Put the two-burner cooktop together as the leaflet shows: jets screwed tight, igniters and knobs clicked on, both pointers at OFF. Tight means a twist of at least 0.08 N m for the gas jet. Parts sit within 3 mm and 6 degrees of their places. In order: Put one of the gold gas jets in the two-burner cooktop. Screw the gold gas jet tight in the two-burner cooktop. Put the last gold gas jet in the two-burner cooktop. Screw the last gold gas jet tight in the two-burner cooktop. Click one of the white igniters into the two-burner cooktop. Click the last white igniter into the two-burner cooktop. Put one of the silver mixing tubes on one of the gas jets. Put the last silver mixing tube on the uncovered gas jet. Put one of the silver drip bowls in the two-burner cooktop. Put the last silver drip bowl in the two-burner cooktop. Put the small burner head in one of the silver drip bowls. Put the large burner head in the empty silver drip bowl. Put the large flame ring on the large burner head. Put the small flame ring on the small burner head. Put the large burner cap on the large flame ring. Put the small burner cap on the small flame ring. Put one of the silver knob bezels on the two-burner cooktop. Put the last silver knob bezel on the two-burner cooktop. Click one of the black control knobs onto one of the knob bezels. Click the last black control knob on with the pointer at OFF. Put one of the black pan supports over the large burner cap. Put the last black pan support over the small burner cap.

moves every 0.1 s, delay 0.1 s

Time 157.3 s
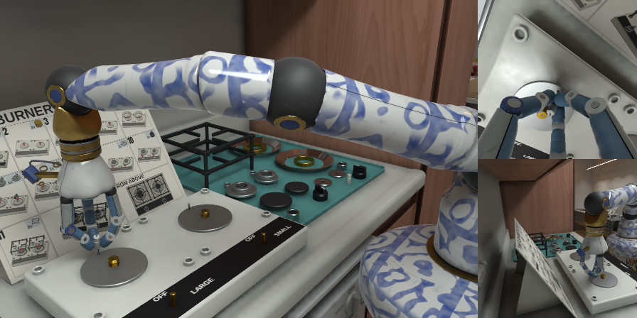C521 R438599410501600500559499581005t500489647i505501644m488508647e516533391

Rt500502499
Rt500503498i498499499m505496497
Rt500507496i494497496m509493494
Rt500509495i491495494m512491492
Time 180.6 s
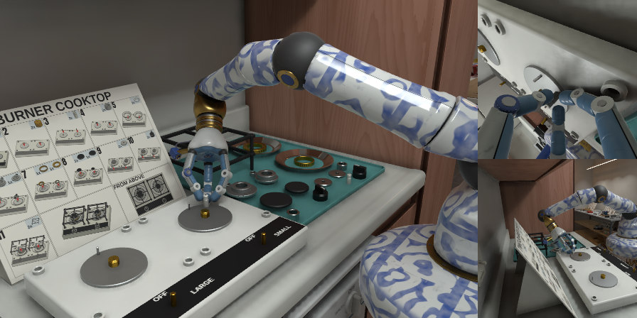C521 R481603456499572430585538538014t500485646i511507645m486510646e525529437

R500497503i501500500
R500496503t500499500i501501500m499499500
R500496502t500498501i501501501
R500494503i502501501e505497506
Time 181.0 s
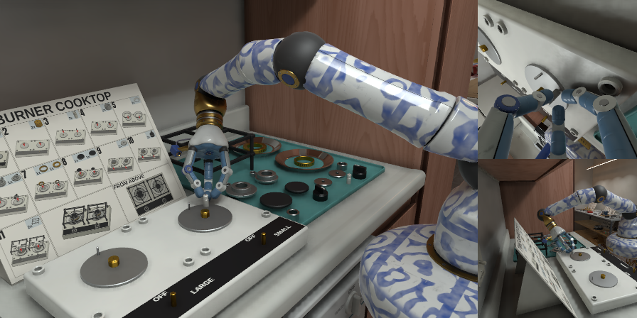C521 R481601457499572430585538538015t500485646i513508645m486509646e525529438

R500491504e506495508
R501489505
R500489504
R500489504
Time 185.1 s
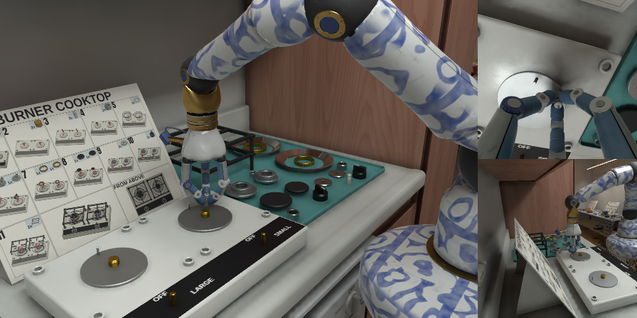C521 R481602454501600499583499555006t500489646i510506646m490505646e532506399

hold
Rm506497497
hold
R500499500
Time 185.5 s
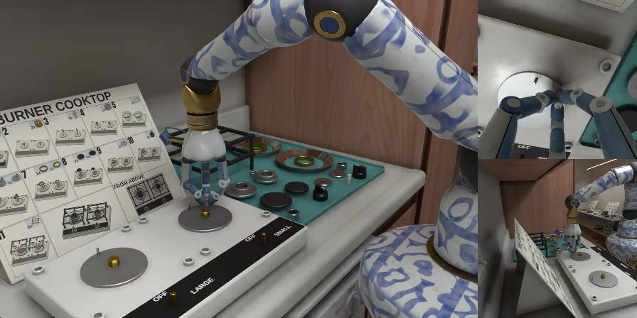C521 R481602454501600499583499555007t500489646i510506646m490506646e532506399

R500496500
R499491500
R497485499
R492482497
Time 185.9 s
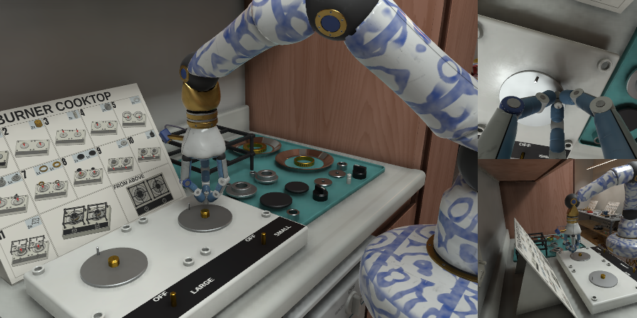C521 R481599453501600499583499555007t500489646i510506646m490506646e533504399

R481484493
R474491490e489512497
R480502493
R491509497
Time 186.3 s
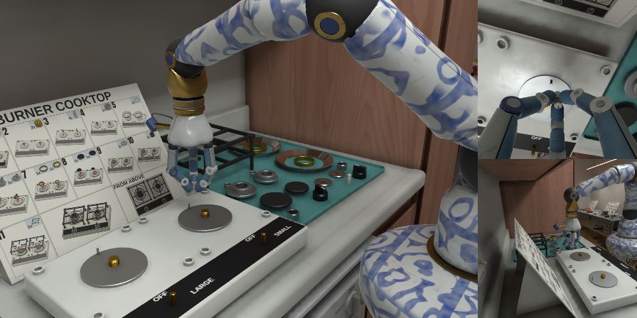C521 R473594450501600500583499555007t500489646i510506646m490506646e530508398

R498507500
R500503500
hold
hold
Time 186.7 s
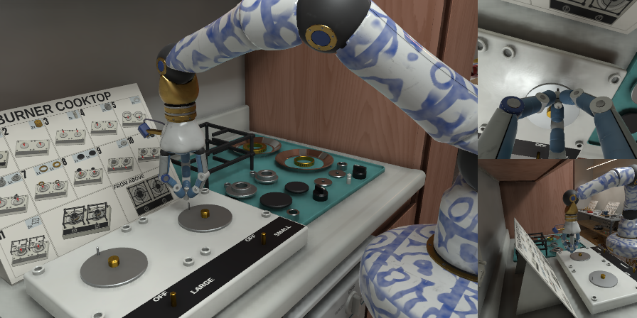C521 R472597450501600499583499555007t500489646i510506646m490506646e529509398

R501501500
R502503499
hold
hold
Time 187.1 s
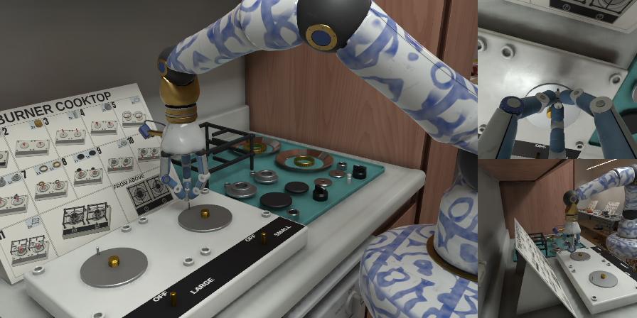C521 R472597450501600499583499555007t500489646i510506646m490506646e529509398

hold
R501502501t500508496i491494495m510494494
R501503501t500509496i490493494m512493493
R500504500
R500504499
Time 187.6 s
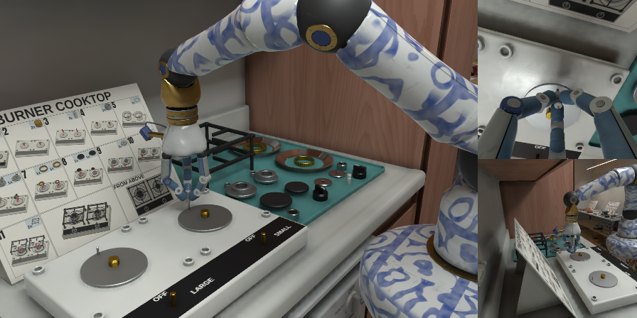C521 R472598450501600499583499555006t500490646i510506646m491505646e529509398

Ri489494494
Rt500509495m510494494
hold
hold
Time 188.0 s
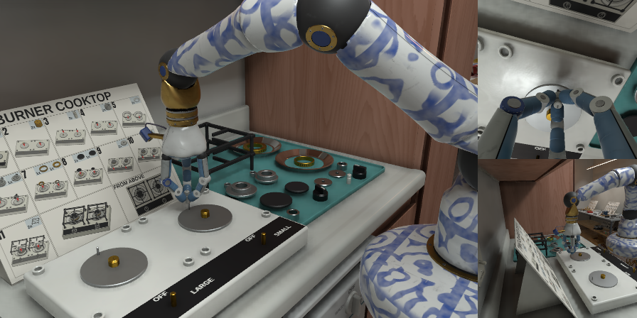C521 R472599450501600499583499555005t500489646i510505646m491505645e529509398

R501500500
R501498500
R501497500
R501497500
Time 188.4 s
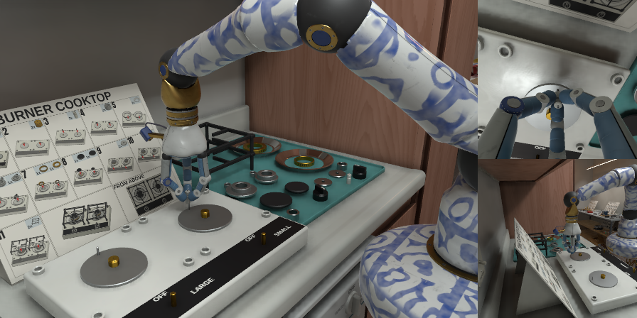C521 R472598450501600499583499555005t500489646i510505646m491505646e529509398

hold
hold
hold
R501502500
R501504500
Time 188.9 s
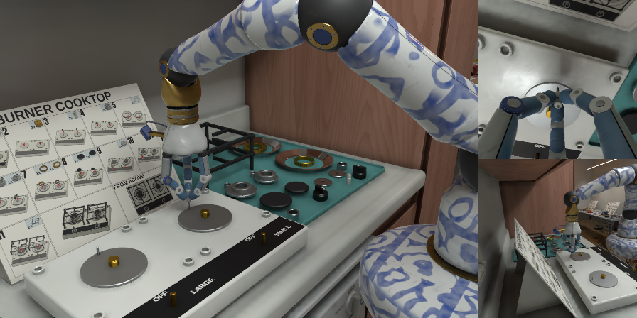C521 R473598450501600499583499555006t500489646i510505646m491505646e529509398

R500505500
R500504500
hold
hold
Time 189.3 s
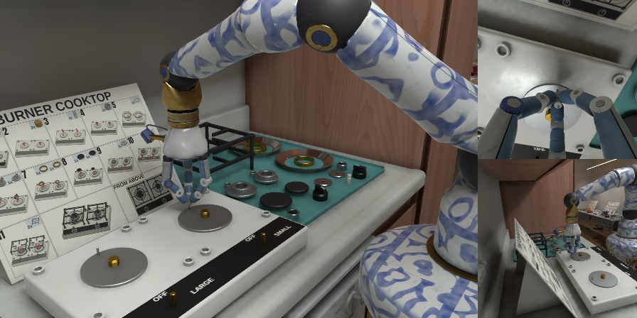C521 R473600450501600499583499555006t500489646i510505646m491505646e529509398

hold
R500504500
R500508500
R500509500
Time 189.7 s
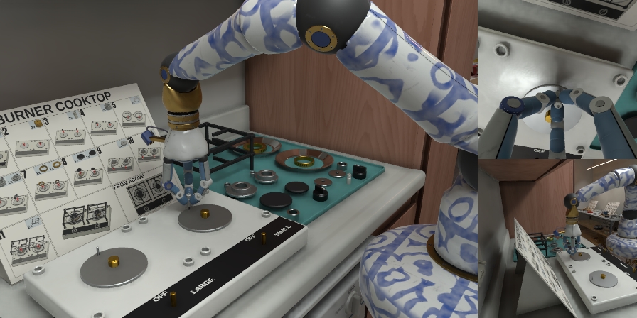C521 R473601450501600499583499555006t500489646i510505646m491505646e528510398

R501507500
R501504500
hold
Rm509494495
hold
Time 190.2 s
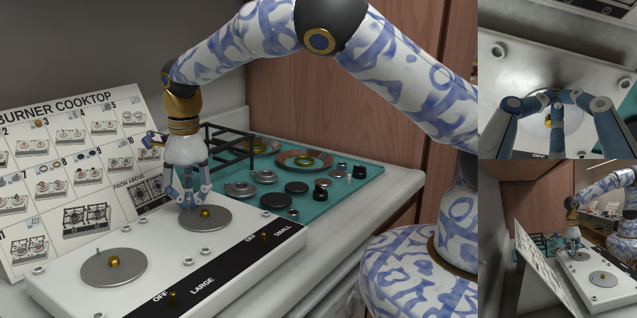C521 R473603450501600499583500556006t500489646i510505646m491505645e528510398

Rt500508496i490495495m507495496
R501500500t500506497i493496496m505496497
R501498500t500505498i494497498m503497499
Rt500504498i495498498m502498499
R501499500i496498498m501499499
Rt500503498i497499498m501499499
Rt500503499m501500500
Rt500502499i498499499
R501499500t500501500i499500500m501500500
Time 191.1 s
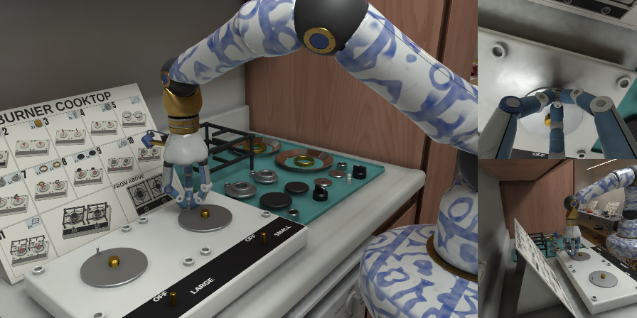C521 R473602450501600499583499555008t500488647i511506646m490505646e528510398

R500498500t500500499i500500501m499500500
Rt500499500i501501500
R500497501t500498500i501501500m498501500
R501488501t500497500i502501499m497501499
R504480502t500495500i504503500m495503500
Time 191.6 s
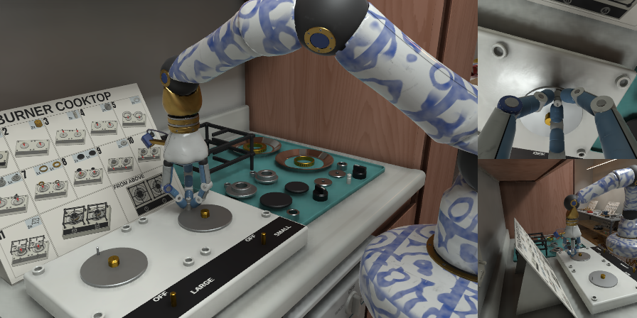C521 R473601450501600499583499555011t500486647i513507647m489506646e529509398

R517480509500498500500t500495500m495503500
R532484518500496500500
R541493525500494500500
R544501526500492500500i501501500m499501500e515485510
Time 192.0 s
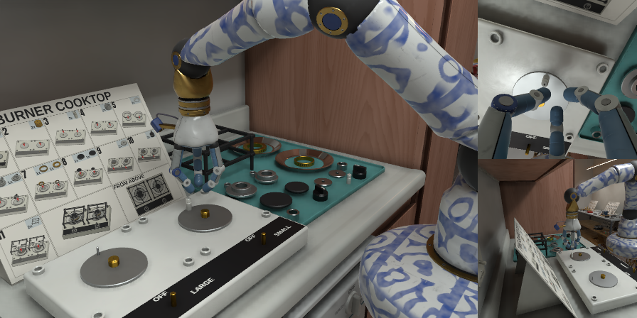C521 R482593455501600500581500559021t500481647i516509647m484508646e536501400

R544505526500491499500
R543505525500491499500
R545505526500490499500
R545505525500489499500
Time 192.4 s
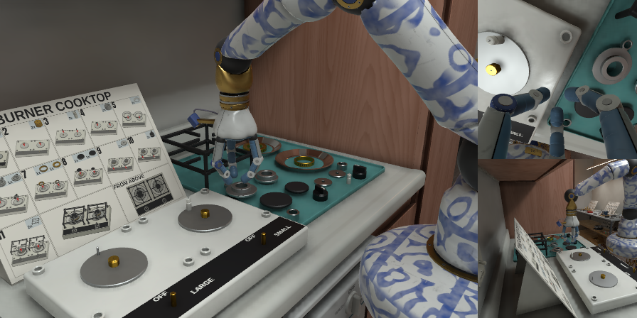C521 R501595467501600499572500569023t500481647i517510647m483509646e542496406

R545505524500488500500
R544504524500488500500
R544504524500488499500
R544505525501488499500
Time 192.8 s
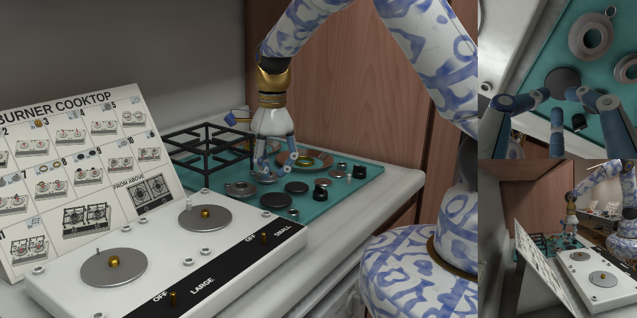C521 R521597478501600499559500581023t500481647i517510647m483509646e549492415

R545505525501489500500
R545505526500489500500e509499519
R545504526500489499500
R544504526500490499500
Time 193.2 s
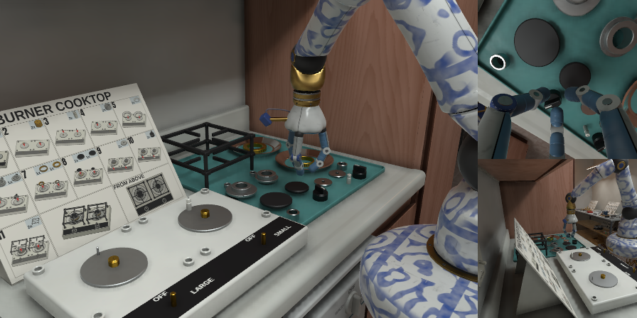C521 R540600489501600500544500590023t500481647i517510647m483509646e554491423

R545505525500491500500
R544506524501492500500
R540507522501494499500
R534509520500495499500
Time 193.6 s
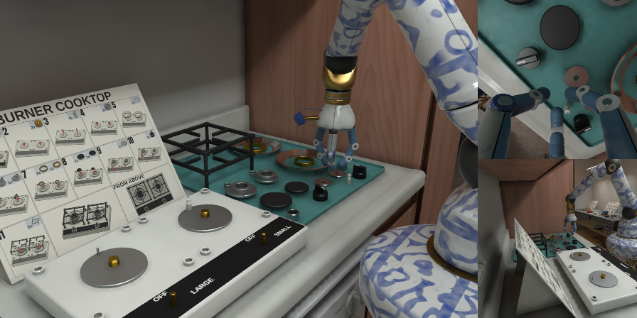C521 R559602500501600500531500595023t500481647i517510647m483509646e559492434

R521512513
R508514506
R502509501
hold
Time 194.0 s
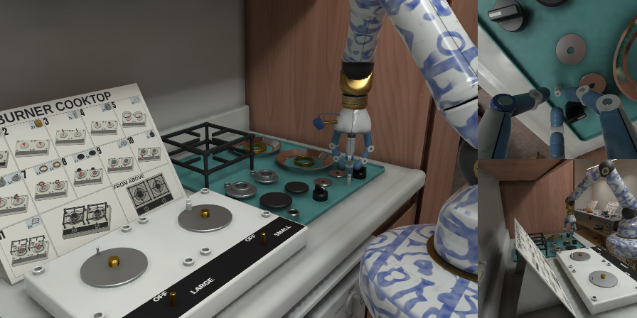C521 R567607505501600500528500596023t500481647i517510647m483509646e559495440

hold
hold
R500506500
R500512500
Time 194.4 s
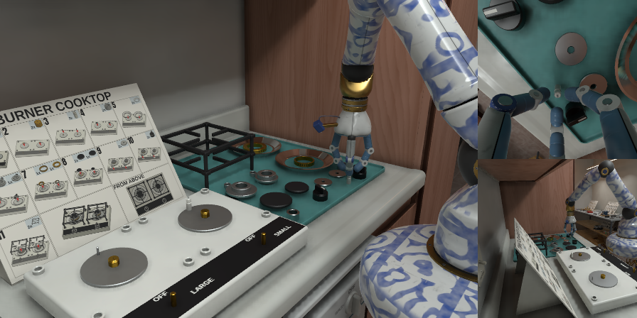C521 R567608505501600500528500596023t500481647i517510647m483509646e559495440

R500513501
R501510501
R501506500
hold
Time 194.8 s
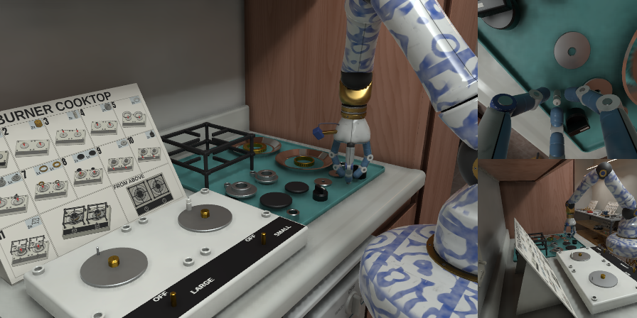C521 R567613505501600500528500596023t500481647i517510647m483509646e558497442

hold
Rt500503500i498499500m502500500
Rt500505500i496498500m504499500
Rt500505500
Rt500505500i496497500m503498500
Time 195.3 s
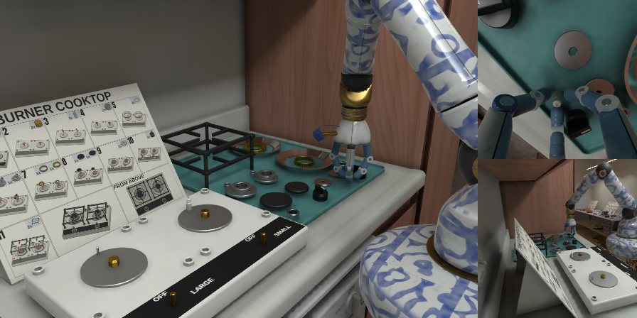C521 R567613505501600500528500596017t500484647i515509647m485509646e558497442

Rt500505500i496497500m503498500
Rt500505500i496497500m503498500
Rt500505500i495497500m503498500
Rt500501500i499500500
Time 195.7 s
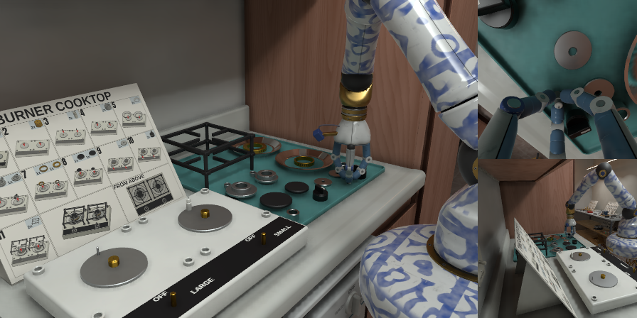C521 R567613505501600500528500596008t500490647i511506647m488507646e558497442

Rt500503498i495498497m504498498
Rt500506496i492496495m507496496
hold
Ri493496496
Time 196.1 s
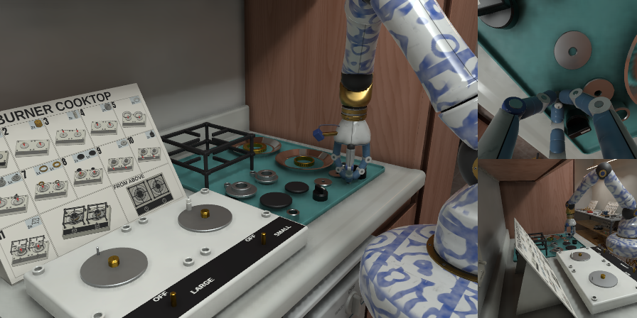C521 R567613505501600500528500596006t500491646i510506647m489507646e558497442

Rt500504498
hold
hold
R500495500
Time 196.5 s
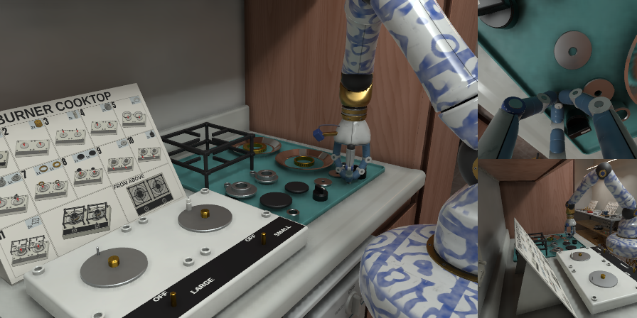C521 R567613505501600500528500596006t500491646i510505646m489507646e558497442

R499488500
R495480497
R489474492
R475478481
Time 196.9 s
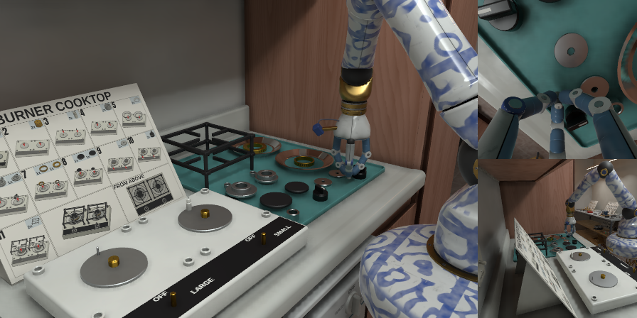C521 R566607504501600500528499596006t500491646i510505646m489506646e560493437

R461486471e493490469
R454492467e491492468
R453494466e493494471
R455495466e495495473
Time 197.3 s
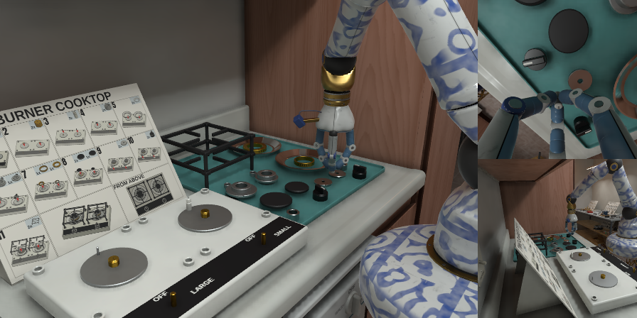C521 R549601492502600501528499596006t500491646i510505646m489506646e557489424

R456496466e495496476
R456496467e494498478
R456496468
R455496467
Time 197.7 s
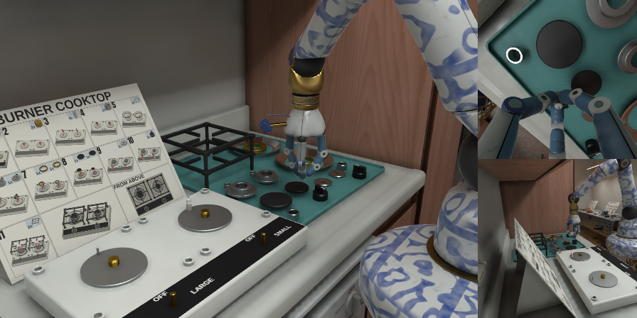C521 R530599477502600501528499596006t500491646i510505646m489506646e554488413

R455497467
R455497468
R456497469
R456496468
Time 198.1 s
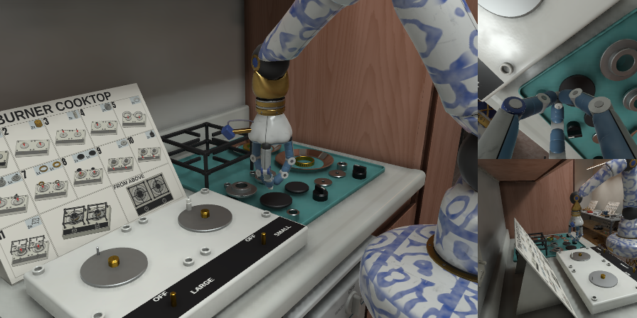C521 R510598463502600500528499596006t500491646i510505646m489506646e550490406

R456496468
R455496467e484511483
R455497467e482513483
R453497467e482515485
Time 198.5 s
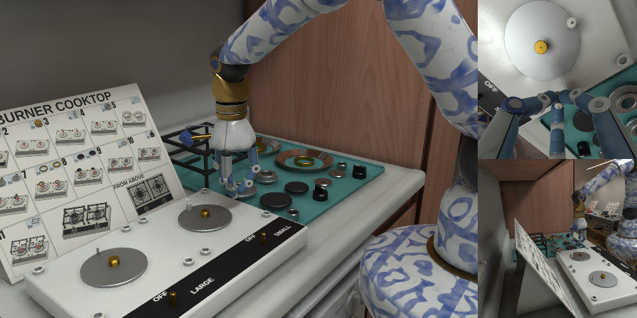C521 R490596448502600500528499596006t500491646i510505646m489506646e543495399

R453497469e481517488
R455496468e482519489
R457496468e483519490
R456495467
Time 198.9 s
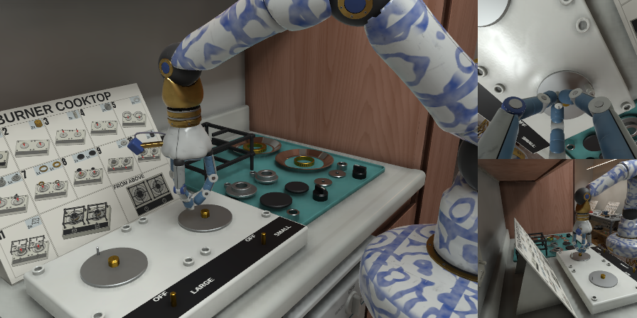C521 R468594432502600500528499596006t500491646i510505646m489506646e534504394

R455494466
R455495466
R455496468
R456498471
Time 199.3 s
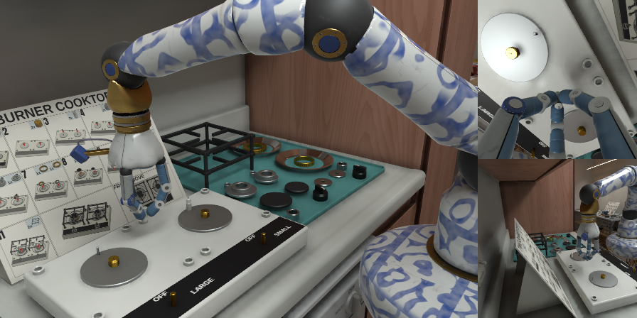C521 R451592419502600500528499596006t500491646i510505646m489506646e524517392

R461503474
R475510483
R489514494i493498497m507497496
R496509499
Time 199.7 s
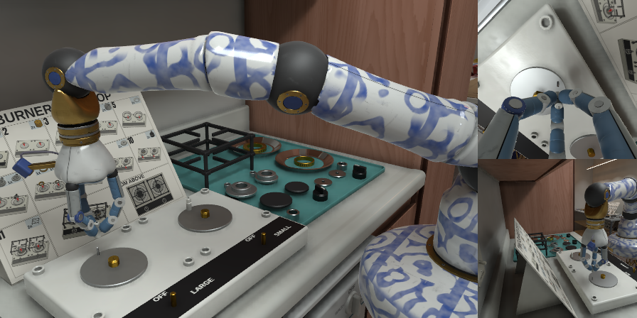C521 R438595409502600500528499596006t500491646i510505646m489506646e516531396

hold
hold
hold
R501501501
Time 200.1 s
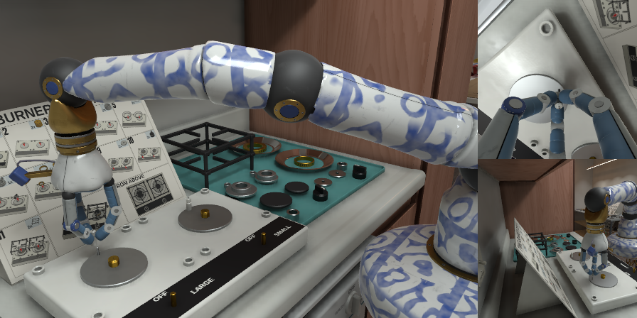C521 R437596409501600500528500596006t500491646i510505647m489506646e516531396

R501502501
R501502501
hold
hold
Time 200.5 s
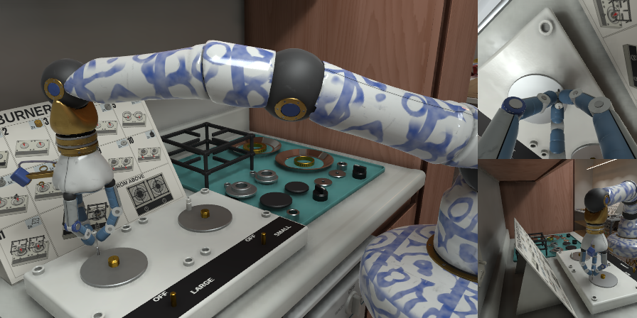C521 R437597409501600500528500596006t500491646i510505647m489506646e517531395

hold
R501500501
R502500501
hold
hold
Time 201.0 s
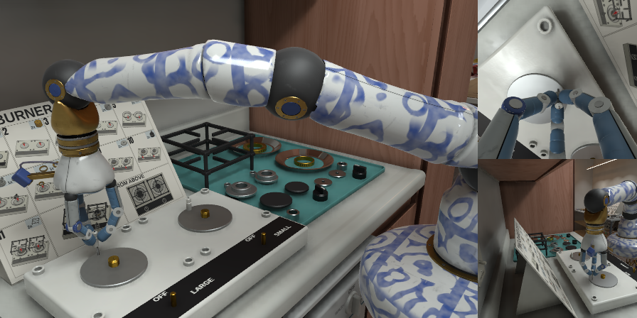C521 R438597410501600500528500596006t500491646i510505647m489506646e517530395

hold
R500501500t500506497i489495494m511495494
R501503500t500508496i488494493m512494493
R501505500i487494493m513494493
R500504500
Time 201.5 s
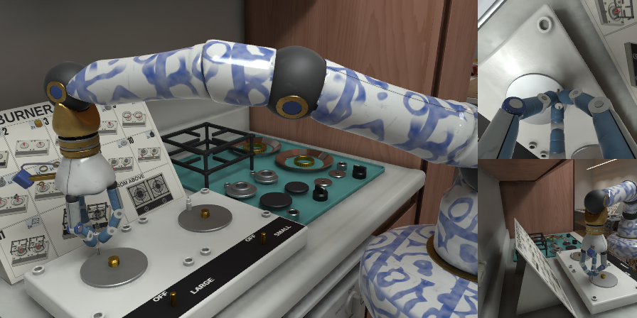C521 R438598410501600500528500596005t500491646i510505646m489506646e517530395

R500503500
hold
hold
hold
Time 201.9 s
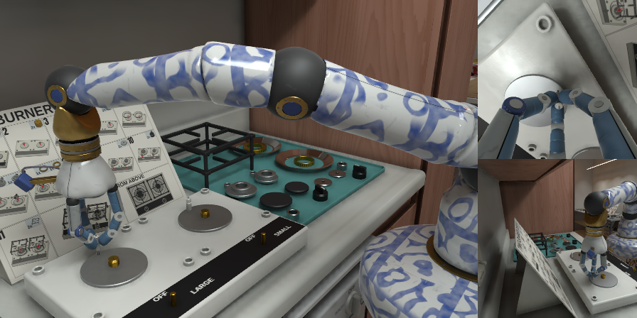C521 R438599410501600500528500596005t500491646i510505646m490506646e517530395

R500503501
R500507501
R500509500
R500508500
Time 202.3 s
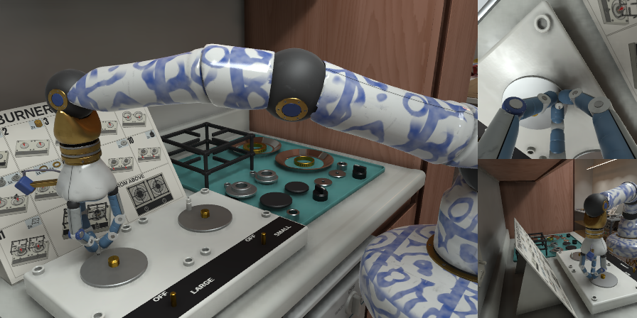C521 R438602410501600500528500596005t500491646i509505646m490506646e517531394

R500506500
hold
hold
R500500500t500506497i489496494m511496494
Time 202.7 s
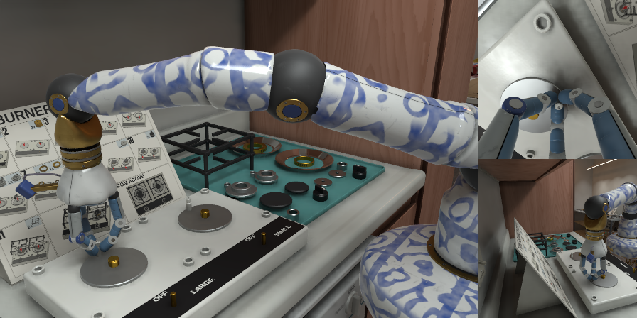C521 R438602410501600500528500596005t500491646i509505646m490506645e517531394

R500498500t500504498i491497495m509497496
Rt500502499i493498496m507498497
Rt500501500i495499498m505499498
Rm504499498
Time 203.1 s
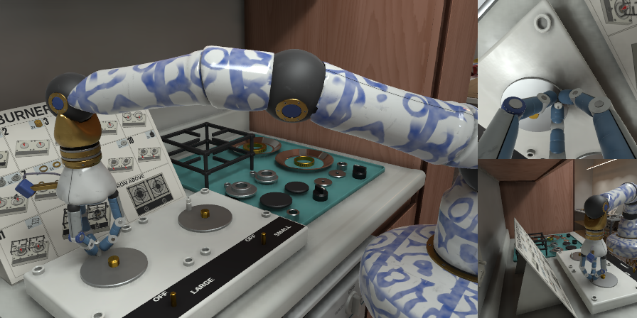C521 R438602410501600500528500596006t500490647i510505646m489506646e517531394

Ri496499498
Rt500501499i497500499m503499499
R500499500i499500500m501500500
R501498500t500499500i501500500m499500500
Rt500499500i501501500m499501500
R501496501i500500499m500500499
R504489503t500499500
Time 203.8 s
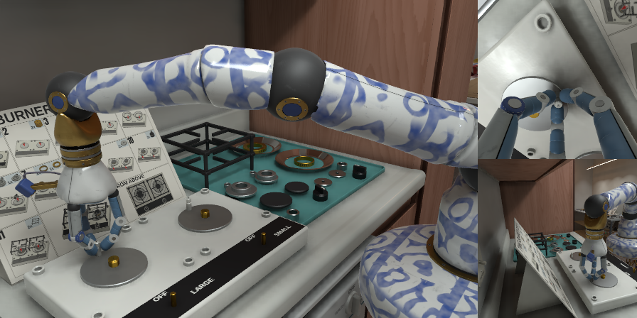C521 R438601410501600500528500596010t500489647i512506647m488507646e517531394

R509482506t500496500i503502500m497502500
R525485513500499500500t500489499i509505500m491505501
R540494521500498500500t500484499i512508500m487508501e525457486
R548499526500497500500t500489500m490506501
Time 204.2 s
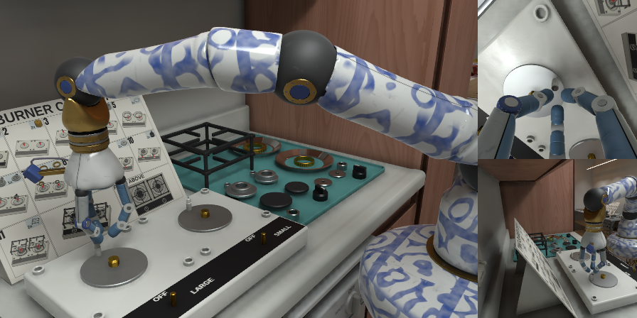C521 R445596414501600500527500596022t500481647i516509646m483510646e524517391

R549500529501497499500m495503500
R549502529501496499500
R547502527500496499500
R546501527500496499500
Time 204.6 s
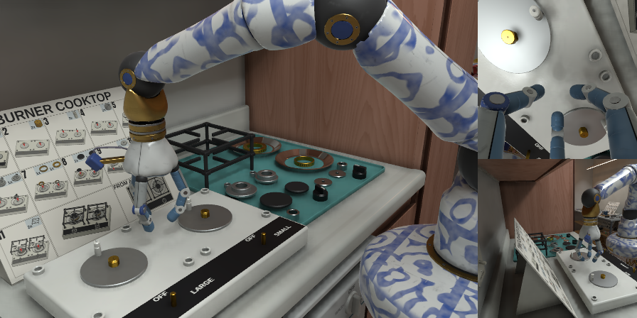C521 R466597426500600500522500598039t500472647i524514646m476514646e535502392

R546500527501496499500
R548500527501496499500
R548500527500496499500e522482509
R548500528500496499500
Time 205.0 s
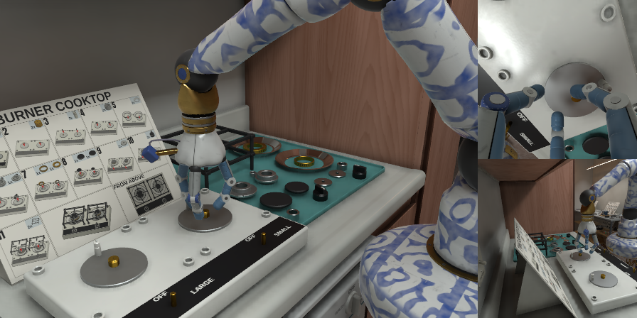C521 R486597438500600500516500599039t500472647i524514646m476514646e546493397

R548501527500497499500
R548500527500497499500
R548499527501497499500
R547500527501497499500
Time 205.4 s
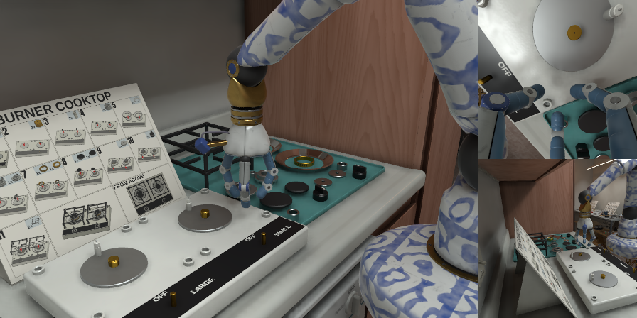C521 R507597449500600500511500599039t500472647i524514646m476514646e556486403

R545503526500497499500
R536516521
R525527515
R512527508
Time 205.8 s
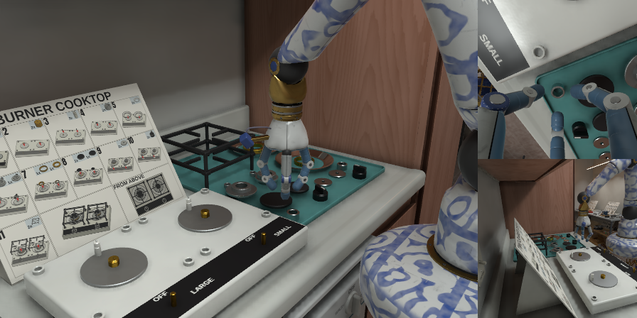C521 R525604460501600500508500600039t500472647i524514646m476514646e559485409

R505520503
R501510500
R500503500
hold
